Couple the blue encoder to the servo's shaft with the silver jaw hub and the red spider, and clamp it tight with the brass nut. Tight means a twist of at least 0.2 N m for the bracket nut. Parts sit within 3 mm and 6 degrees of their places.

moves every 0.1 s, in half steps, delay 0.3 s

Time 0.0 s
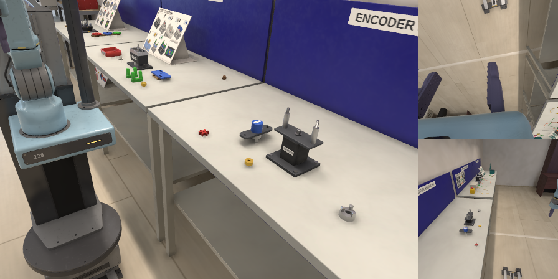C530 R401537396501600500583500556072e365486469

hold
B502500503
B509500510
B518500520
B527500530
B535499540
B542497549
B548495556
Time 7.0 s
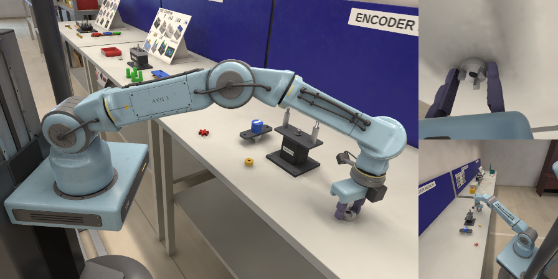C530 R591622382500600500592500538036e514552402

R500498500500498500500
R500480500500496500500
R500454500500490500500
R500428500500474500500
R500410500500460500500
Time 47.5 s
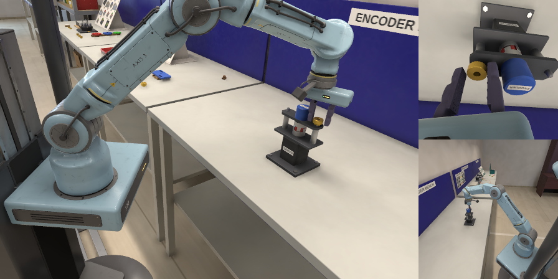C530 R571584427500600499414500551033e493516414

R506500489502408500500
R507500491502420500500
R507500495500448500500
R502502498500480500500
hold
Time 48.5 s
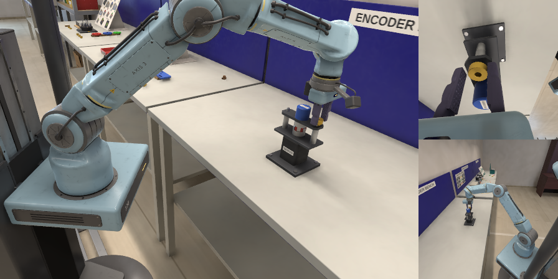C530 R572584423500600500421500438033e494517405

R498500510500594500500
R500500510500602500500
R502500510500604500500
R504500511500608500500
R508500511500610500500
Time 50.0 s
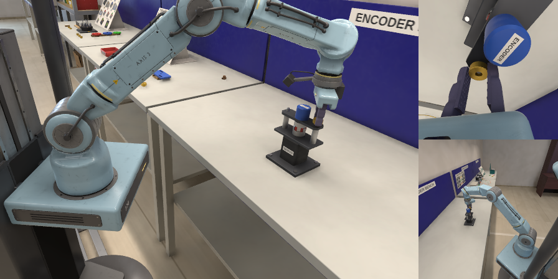C530 R575584428500600500531500595025e495520424

R506502487498610498500
R504502486500610500500
R502502486500610500500
R500502488498608500500e501512531
R496502489498610500500
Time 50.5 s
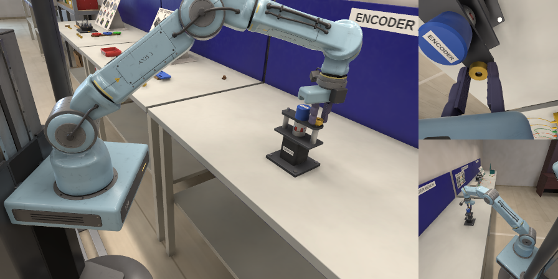C530 R577584426500600500598500522025e497523430

R494502489498610498500
R493502491498610498500
R491502495498610500500
R490502497498600500500
R492502499498584498500
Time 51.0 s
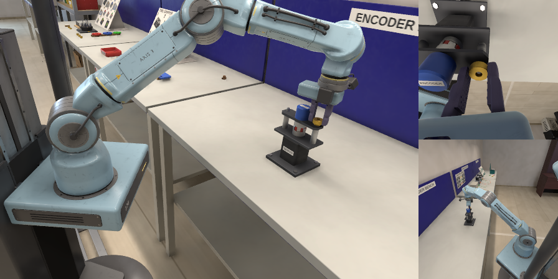C530 R577584423500600500569500427025e497525437

R494502499498556498500
R498502500498524500500
R500502500500506500500
hold
R502502500500500500510
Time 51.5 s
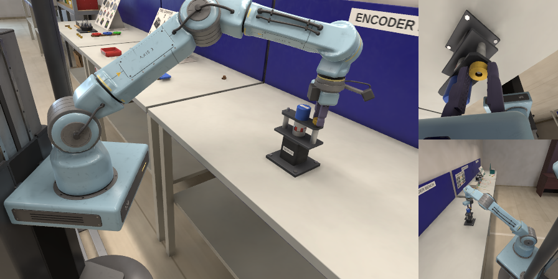C530 R574584422500600500493500400025e496527443

R502502498500488500508
R503500496500470500500
R507498495500450500500
R510498498500430500500
R512500504500410500500
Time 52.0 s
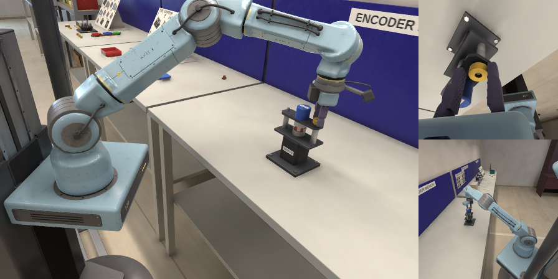C530 R575584422500600500493500400033e496528443

R511500508500398500500
R511500508500392500500
R511500510500392502500
R508500513500390502500
R504500515500390500500
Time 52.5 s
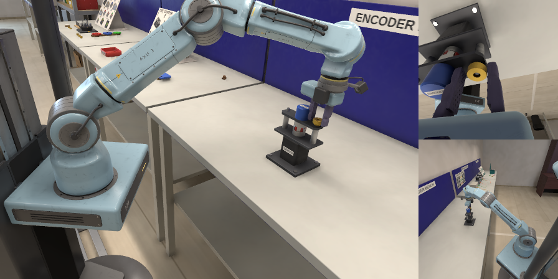C530 R577584423501600500560499420033e497526437

R500498514500388500500
R498498514500390502500
R496502514500390502500
R492500513502390500500
R488498510500388500500
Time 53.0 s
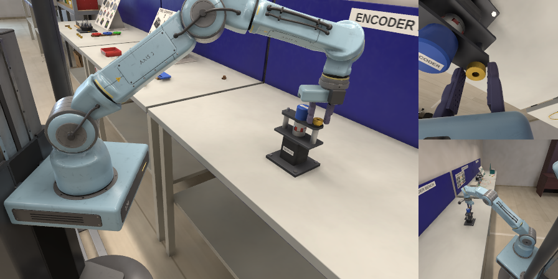C530 R578584426501600499599499511033e498524430

R487500508500390500500
R487500506500390502500
R486500502500390502500
R486500500500390500500
R484500496500390500500
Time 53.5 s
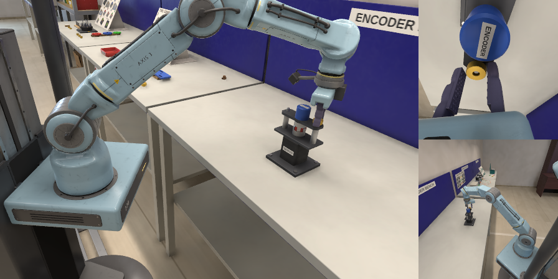C530 R576584429501600500540500592033e496520425

R487498492500390500500
R489500490500392500500
R490500488500392500500
R492500487500392500500
R496500485500394500500
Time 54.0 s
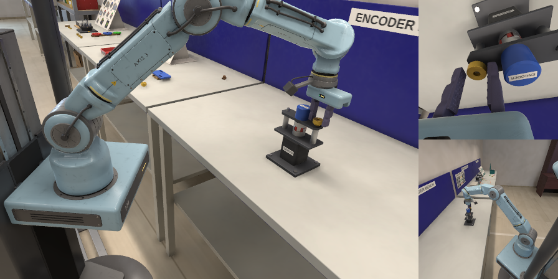C530 R572584428500600500440500580033e493517418

R500500486500394500500
R502498486500402500500
R505500491500412500500
R507500495502436502500
R504500499502470502500
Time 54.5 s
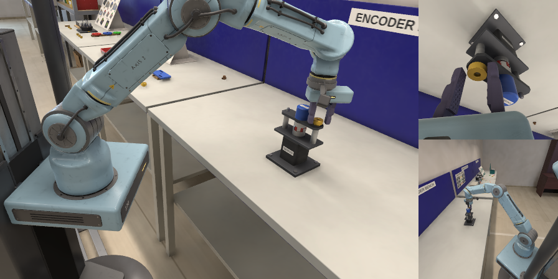C530 R571584425501600499400500492033e493516409

hold
hold
R500502502500528500467
R499502506500556500500
R498502512498580500500
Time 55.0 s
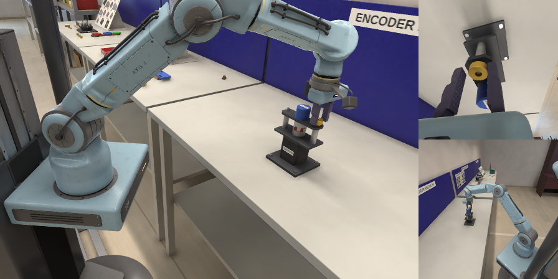C530 R572584423500600500416500446033e494517406

R500502514498596500500
R502502514500606498500
R504502515500608498500
R508502515500606500500
R510502514500606500500
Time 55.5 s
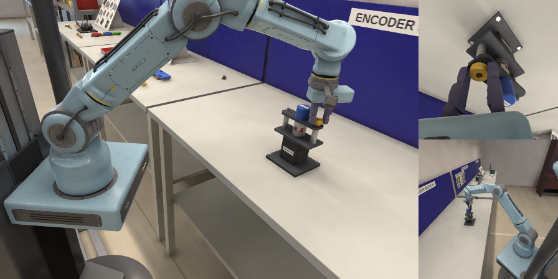C530 R571584424500600499400500500025e493516410

R512502512500608498500
R515502508500608498500
R517502507500608498500
R518502503500610498500
R518502499498610498500
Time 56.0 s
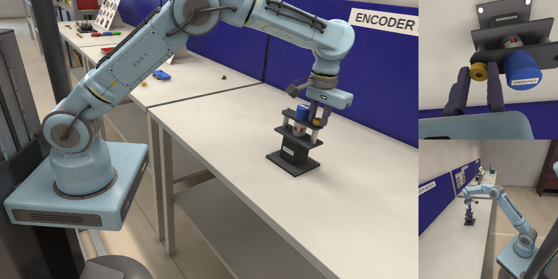C530 R572584427500600500447500585025e494517418

R517502496498612500500
R515502492500612498500
R514502490500610498500
R512502488498610500500
R508502487498612500500
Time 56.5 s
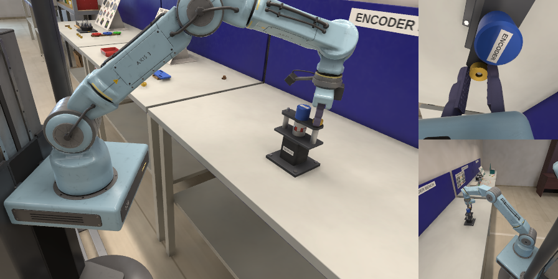C530 R575584428500600500546500589025e496520425

R506502487498618498500
R502502486498618498500
R498502486500618498500
R496502487500616498500
R494502489498614500500e499512534
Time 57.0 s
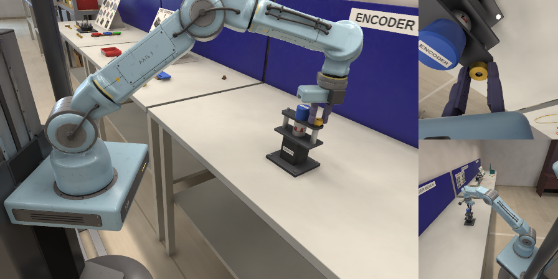C530 R578584426500600500600500503024e497523431

R491502491498616500500
R489502492498614500500
R488502496498600498500
R490502498498580498500
R494502499498544500500
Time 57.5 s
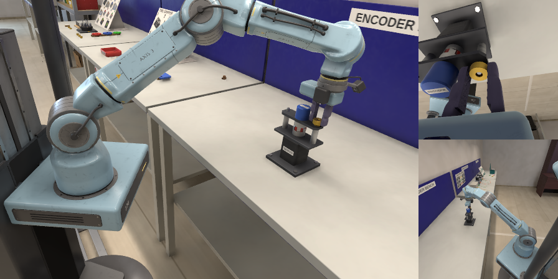C530 R576584423500600500547500412024e497526438

hold
R498502500500502500500
hold
hold
R501500496500482502510
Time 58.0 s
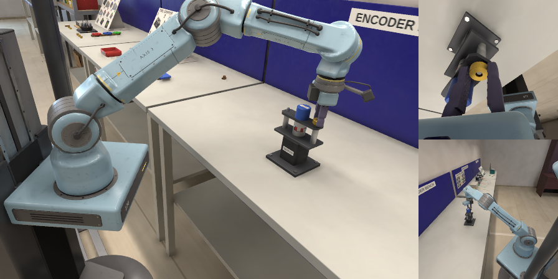C530 R575584422501600500490500400024e496527444

R505500495500462502508
R507500495498440500500
R510500500500422500500
R511500506500406500500
R513500506500394500500
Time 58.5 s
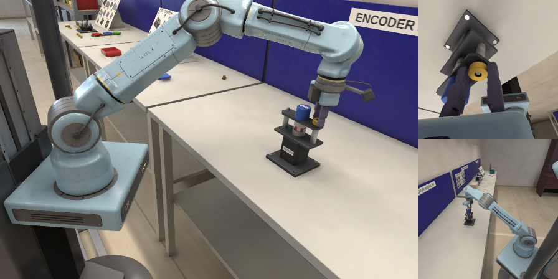C530 R575584422500600500503500400031e497527442

R511498510500392502500
R508500511500392502500
R506500513502390500500
R504500515502390500500
R500500514500392502500
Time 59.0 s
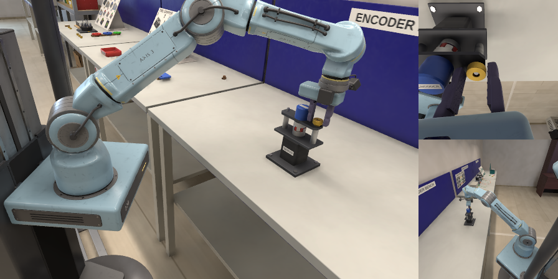C530 R578584423500600499579499439033e498525435

R496500516500390502500
R494500513500392500500
R492500511500392500500
R488500510500390500500
R487500508500390500500
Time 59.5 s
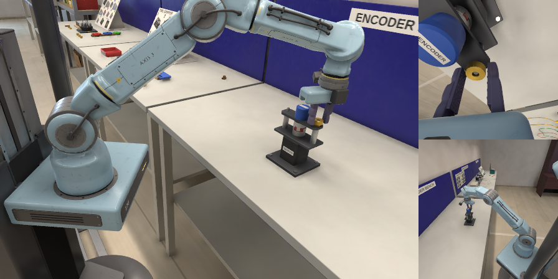C530 R578584427500600500592500538033e498523429

R487500504500392500500
R486498502500390500500
R484500498500390502500
R484500496500390500500
R487500492500390500500
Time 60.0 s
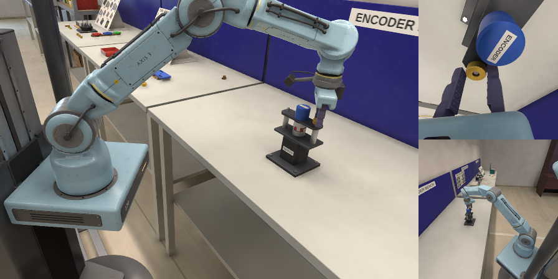C530 R575584429500600500515500599033e495519423

R489498490500390500500
R492500489500394500500
R494500487500394500500
R496498485500396500500
R500500486500396500500
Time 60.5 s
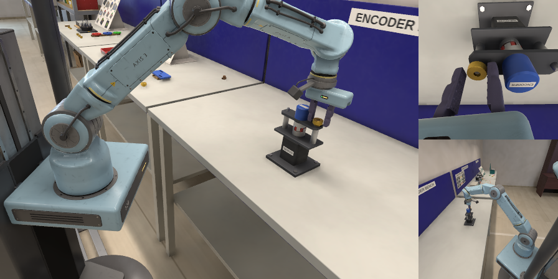C530 R571584427500600500416500554033e493516414

R504500488500406500500
R507500491500422500500
R505500495500452500500
hold
R500500500500496500500
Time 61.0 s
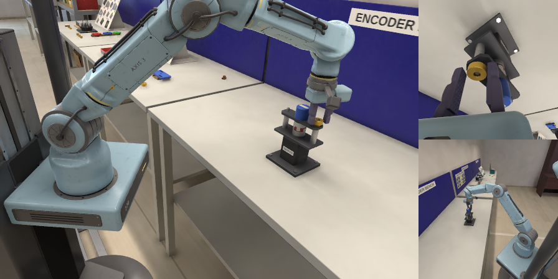C530 R571584424501600499406500465033e493517407

hold
hold
R500500500500502500468
hold
hold
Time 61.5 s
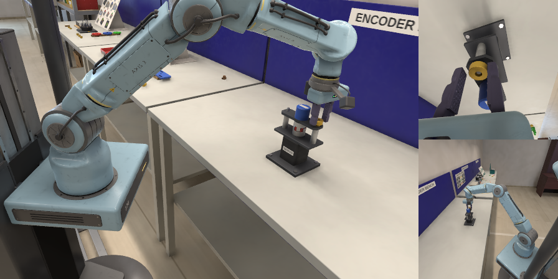C530 R572584423501600499413500451033e494517406

hold
hold
R499502504500522500500
R499502506500552500500
R498502510500578500500
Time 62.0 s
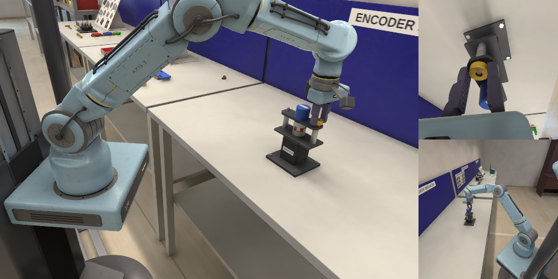C530 R572584423501600499413500452025e494517406

R500502510500594500500
R502502512500604500500
R506502511500604500500
R508502511500604500500
R511502510500608500500
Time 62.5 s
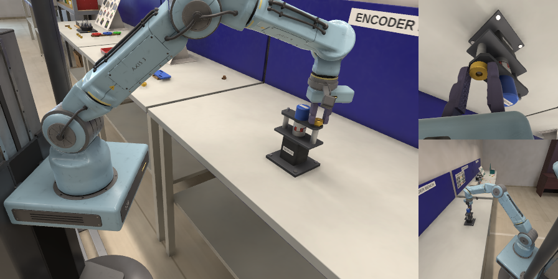C530 R571584425500600499400500504024e493516410

R513502508500610500500
R515504506500610498500
R516504502500612498500
R516504500498612500500
R517504496498610500500
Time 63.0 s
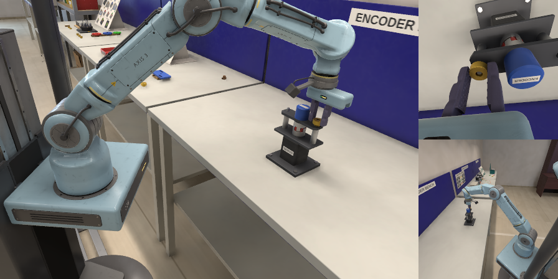C530 R573584428500600500449500586024e494517418

R515504494498610498500
R513504492500610498500
R512504490500610498500
R510504487498610500500
R508504487498610500500
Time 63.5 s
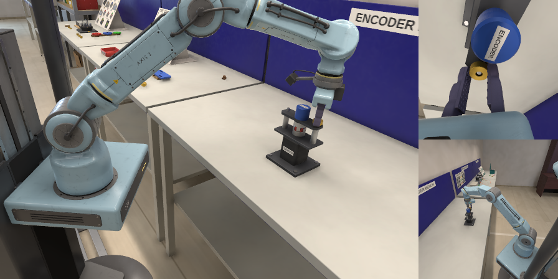C530 R576584428500600500549500587024e496520425

R504504486498612498500
R502504486498610498500
R498504486500610498500
R496504487500610498500
R494504489500612500500
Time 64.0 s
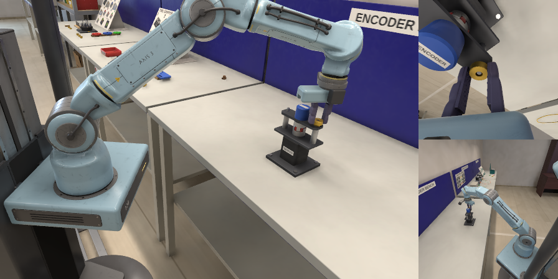C530 R578584426500600500600500502024e497523431

R491504491498612500500e499512536
R491502495498612500500
R490502498500614500500
R490502498498604498500
R490502500498586498500
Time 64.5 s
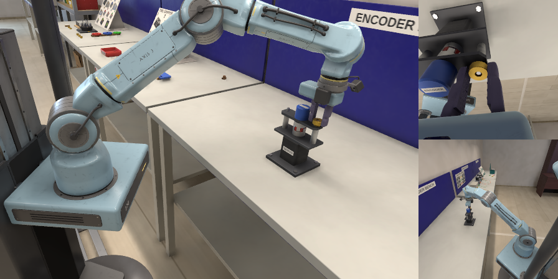C530 R576584423500600500554500416026e497525437

R493502503500558500500
R498502502500526500500
hold
hold
R500500502500502500510
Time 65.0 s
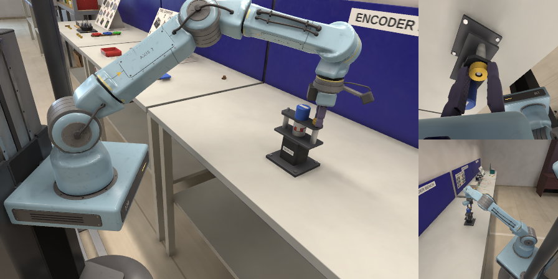C530 R574585422500600500474500403025e496528445

R500500502500502500508
hold
hold
R500500500
R498498498
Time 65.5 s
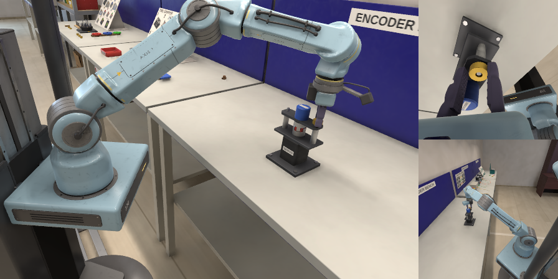C530 R574585422500600500470500405033e496528445

R499492496
R499476496
R500458498500496500500
R504442503500480500500
R509434505500462500500
R511440508500446500500
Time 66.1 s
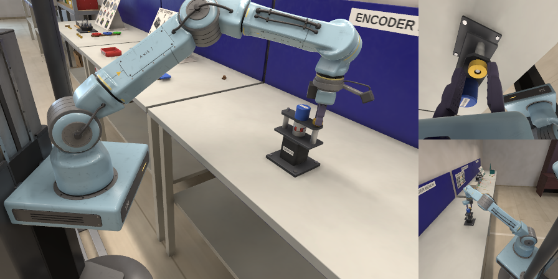C530 R574582422500600500470500405033e496527445

R513444508500434502500
R515450508500432502500
R517454509500436500500
R515458508500446500500
R513464508500456500500
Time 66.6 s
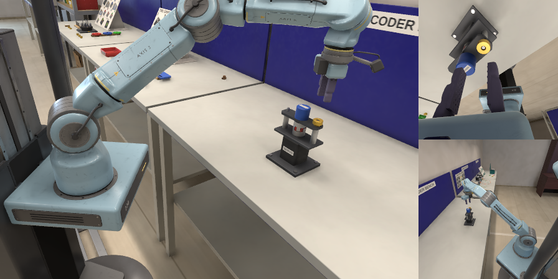C530 R576565424500600499516499401033e497524435

R511474508502470502500
R507480505502482502500
R506492503500492500500
hold
hold
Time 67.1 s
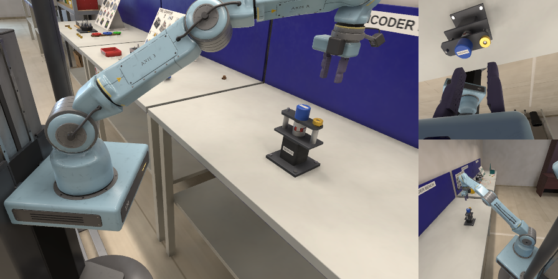C530 R579555426500600500554500416033e502529428

R500500498
hold
hold
hold
hold
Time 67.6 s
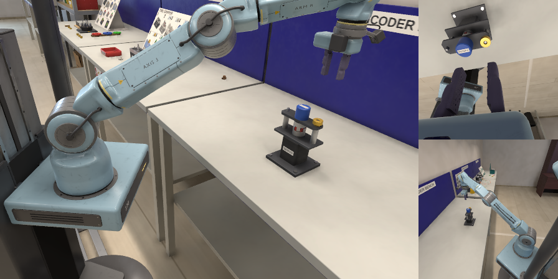C530 R580554426500600500557500418033e503531426

hold
hold
hold
hold
hold
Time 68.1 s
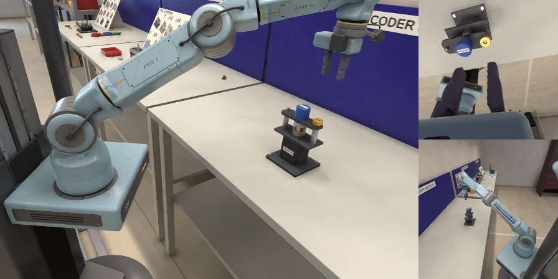C530 R580554426500600500556500417033e503531426

hold
hold
hold
hold
hold
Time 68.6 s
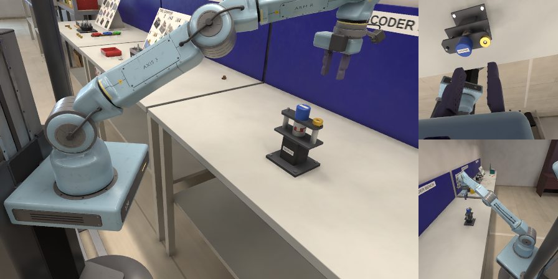C530 R580554426500600500556500417033e503531426

done
